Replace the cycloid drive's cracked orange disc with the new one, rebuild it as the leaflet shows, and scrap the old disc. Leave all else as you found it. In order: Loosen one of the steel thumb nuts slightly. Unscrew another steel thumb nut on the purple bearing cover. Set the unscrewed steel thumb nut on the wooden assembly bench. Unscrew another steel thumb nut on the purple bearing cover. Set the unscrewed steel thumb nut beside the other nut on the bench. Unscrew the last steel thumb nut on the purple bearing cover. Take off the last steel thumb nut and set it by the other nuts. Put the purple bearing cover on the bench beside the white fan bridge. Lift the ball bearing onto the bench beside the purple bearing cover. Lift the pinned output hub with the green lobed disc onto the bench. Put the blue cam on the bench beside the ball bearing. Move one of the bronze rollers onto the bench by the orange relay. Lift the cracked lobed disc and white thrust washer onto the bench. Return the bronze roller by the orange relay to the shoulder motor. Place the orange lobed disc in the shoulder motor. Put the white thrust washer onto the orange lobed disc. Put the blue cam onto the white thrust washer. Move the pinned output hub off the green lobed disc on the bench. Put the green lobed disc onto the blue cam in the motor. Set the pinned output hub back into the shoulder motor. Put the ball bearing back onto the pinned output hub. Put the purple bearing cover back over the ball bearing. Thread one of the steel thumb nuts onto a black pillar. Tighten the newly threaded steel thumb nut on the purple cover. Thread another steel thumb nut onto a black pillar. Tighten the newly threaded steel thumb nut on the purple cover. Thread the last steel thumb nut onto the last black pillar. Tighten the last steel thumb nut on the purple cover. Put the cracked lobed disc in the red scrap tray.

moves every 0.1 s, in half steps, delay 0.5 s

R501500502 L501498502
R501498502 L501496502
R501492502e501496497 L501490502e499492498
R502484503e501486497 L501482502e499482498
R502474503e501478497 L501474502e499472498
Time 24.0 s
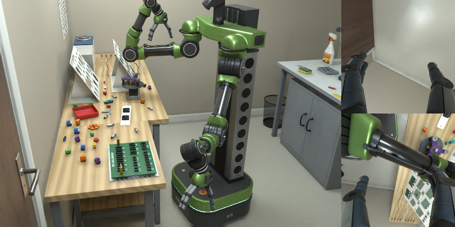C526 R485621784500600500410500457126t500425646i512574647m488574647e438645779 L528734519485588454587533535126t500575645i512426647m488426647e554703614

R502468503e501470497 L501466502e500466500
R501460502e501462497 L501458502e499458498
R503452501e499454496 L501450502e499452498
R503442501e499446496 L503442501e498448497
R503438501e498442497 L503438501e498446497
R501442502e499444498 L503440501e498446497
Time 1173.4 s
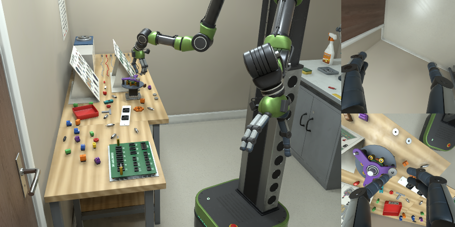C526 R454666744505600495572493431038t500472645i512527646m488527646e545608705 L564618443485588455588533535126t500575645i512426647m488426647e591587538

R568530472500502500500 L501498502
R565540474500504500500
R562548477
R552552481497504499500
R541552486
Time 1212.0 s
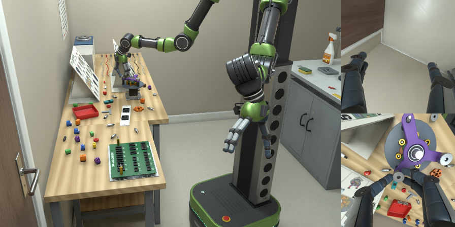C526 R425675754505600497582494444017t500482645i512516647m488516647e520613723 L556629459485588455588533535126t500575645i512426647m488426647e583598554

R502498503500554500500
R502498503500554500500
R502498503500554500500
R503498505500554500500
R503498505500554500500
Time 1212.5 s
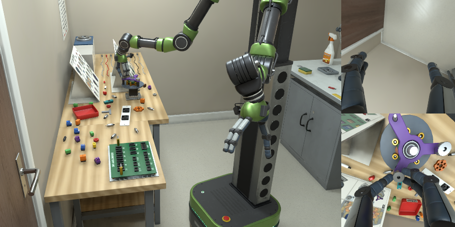C526 R425675754504600495565493425017t500482645i512516647m488516647e518612723 L556629459485588455588533535126t500575645i512426647m488426647e583598554

R503498505500554500500
R504500502500554500500t500508497i500492497m500492497
R504500502500556500500i500491497
R504498502499556498500t500509497i500490497m500491497
R504498502499554498500t500505499i500493498m500494498
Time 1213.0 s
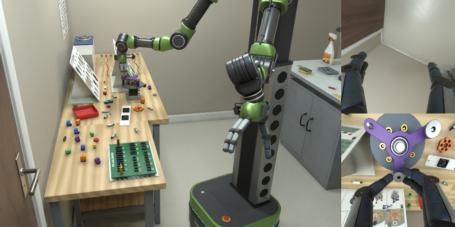C526 R425675755501600493529493404017t500482645i512516647m488516647e514610723 L556629459485588455588533535126t500575645i512426647m488426647e583598554

R504498502499554498500t500506498i500492497m500493497
R504498502500554500500t500508497i500491496m500492497
R505498504500554500500t500509497i500490497m500491497
R507498503500554500500i500490497
R507498503499554498500
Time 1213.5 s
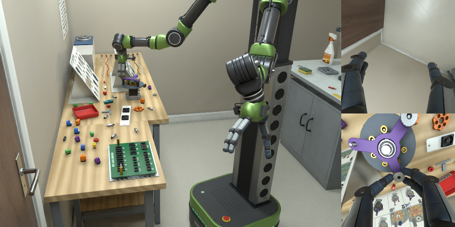C526 R425675755498600493486493401017t500482645i512516647m488516647e509606723 L556629459485588455588533535126t500575645i512426647m488426647e583598554

R506498501499556498500t500508497i500489496
R506498501499556498500
R506498501500554500500
R506498501500554500500
R506498501499554498500
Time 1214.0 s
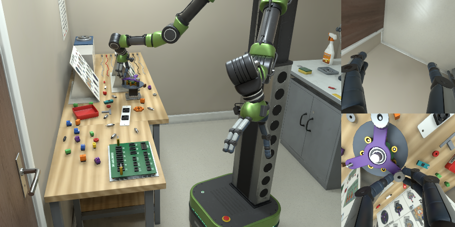C526 R426675755495600495447493415017t500483645i512517647m488516647e503602725 L556629459485588455588533535126t500575645i512426647m488426647e583598554

R506498501497556499500
R504498499497556499500
R504498499498554501500
R504498499500554500500
R504498499500554500500
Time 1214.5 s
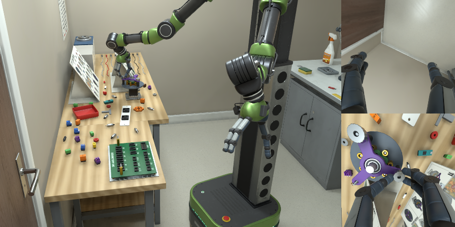C526 R426676755494600497417493445016t500483645i512516647m488516647e497596727 L556629459485588455588533535126t500575645i512426647m488426647e583598554

R504498499497556499500
R504498499497556499500
R504498499498556501500
R504498499498554501500
R504498499498554501500
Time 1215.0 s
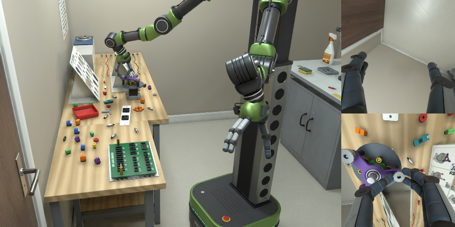C526 R426676755493600500401493485016t500483645i512516647m488516647e492591730 L556629459485588455588533535126t500575645i512426647m488426647e583598554

R504498499498554501500
R503498498498556501500
R503498498498556501500
R503498498498556501500
R503498498498554501500
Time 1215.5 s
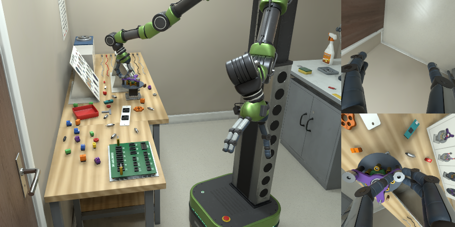C526 R426676754494600503404493527016t500483645i512516647m488515647e490587734 L556629459485588455588533535126t500575645i512426647m488426647e583598554

R503498498498554501500
R503498498498554501500
R503498498498556501500
R502498499498556501500
R501498497499556503500
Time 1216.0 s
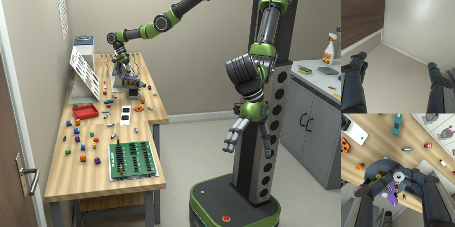C526 R426676754495600505424493564016t500483645i512516647m488515647e492589736 L556629459485588455588533535126t500575645i512426647m488426647e583598554

R501498497499556503500
R501498497499556503500
R501498497498554501500t500507498i500491497m500493498
R502498499498554501500t500508497i500490496m500492497
R501498497498554501500
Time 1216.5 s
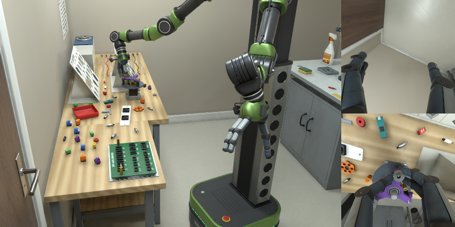C526 R426676754498600507457493590016t500482645i512516647m488515646e497593737 L556629459485588455588533535126t500575645i512426647m488426647e583598554

R501498497499556503500
R499498498499556503500
R499498498499556503500
R499498498501554502500
R499498498501554502500t500507498i500491497m500493497
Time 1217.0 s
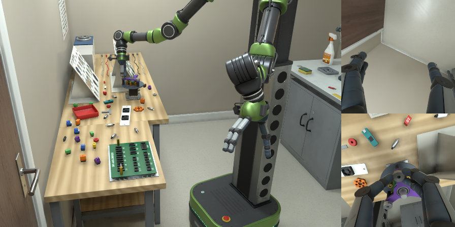C526 R426676754501600507498493600016t500482645i512516647m488515647e503599736 L556629459485588455588533535126t500575645i512426647m488426647e583598554

R499498498501554502500t500508497i500490497
R500498500499554503500
R500498500499554503500m500492497
R500498500500554500500
R500498500500556500500
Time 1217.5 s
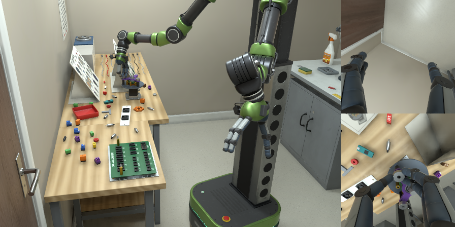C526 R426676754504600506540493591016t500482645i512516647m488515646e509604734 L556629459485588455588533535126t500575645i512426647m488426647e583598554

R500498500501556502500
R501498502501554502500
R501498502501554502500
R499498503500554500500
R499498503501554502500t500505498i500493497m500495498
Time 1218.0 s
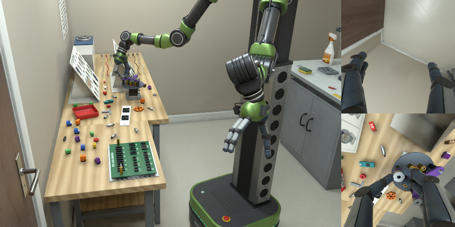C526 R425676754506600504574493567016t500482644i512516647m488515646e514609731 L556629459485588455588533535126t500575645i512426647m488426647e583598554

R499498503501552502500t500506498i500492497
R499498503501548502500
R499498503500538500500t500505499i500493498
R498498501500526500500t500506498i500492497
R498498501500514500500
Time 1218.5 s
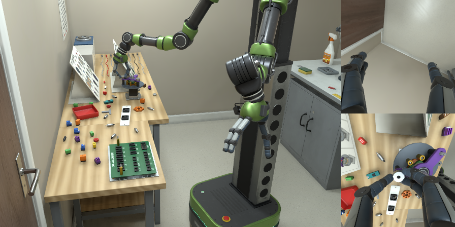C526 R425676754507600502595493530016t500482644i512516647m488515646e518611728 L556629459485588455588533535126t500575645i512426647m488426647e583598554

Rm500494498
Rt500507498i500490497m500493498
Rt500508497i500489496m500492497
hold
Rt500506498i500492497m500494498
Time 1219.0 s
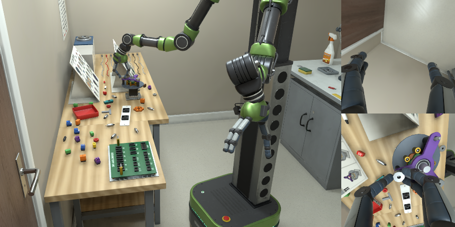C526 R425676754507600500600493500017t500482645i512516647m488515646e520613726 L556629459485588455588533535126t500575645i512426647m488426647e583598554

Rt500502499i500497499m500498499
Rt500499500i500501500m500501500
Rt500498500i500502500m500502500
R501498502t500496500i500503500m500503500
Rt500495500i500504500m500504500
Rt500495501i500507499m500507500
Rt500496501m500507500
Ri500503500m500504500
Ri500501500
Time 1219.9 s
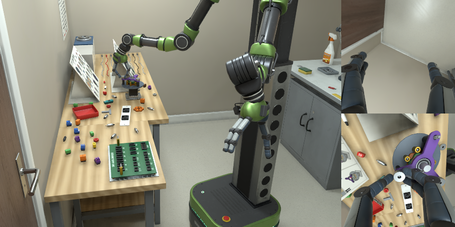C526 R425676754507600500600493498020t500481644i512519647m488518647e520612726 L556629459485588455588533535126t500575645i512426647m488426647e583598554

Rt500499500
hold
hold
hold
hold
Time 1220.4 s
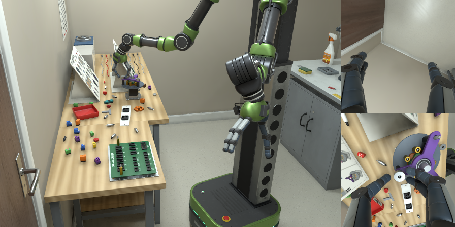C526 R425675754507600500600493499034t500475645i512526647m488525647e520612726 L556629459485588455588533535126t500575645i512426647m488426647e583598554

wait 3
R503498501500492500500
R503498501500484500500
R503498501500470500500
R503498501500456500500
R503498501500438500500
R503498501498424501500
R503498501498414501500
R504498499498410501500
R504500499500408500500
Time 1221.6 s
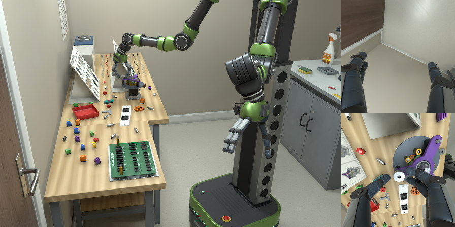C526 R425675754507600501599493511034t500474645i512525647m488525647e520612727 L556629459485588455588533535126t500575645i512426647m488426647e583598554

R503498501500406500500
R503498501500406500500
R503498501497406499500
R504500499497406499500
R504498499499406498500
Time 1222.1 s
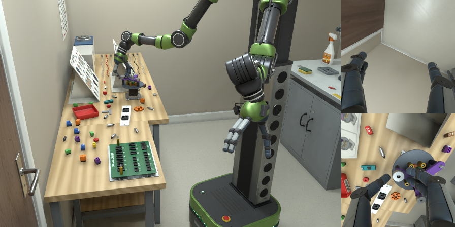C526 R425675754505600505575493566034t500474645i512525647m488525647e516610730 L556629459485588455588533535126t500575645i512426647m488426647e583598554

R504498499500406500500
R503496501500406500500
R504498502500406500500
R504498502500406500500
R504498502499406498500
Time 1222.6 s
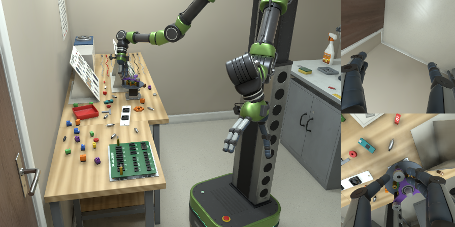C526 R426676754501600507511493599034t500474645i512525647m488525647e507603735 L556629459485588455588533535126t500575645i512426647m488426647e583598554

R504496502499406498500
R504496502502406499500
R506496501502406499500
R504498502500406500500
R504498502500406500500
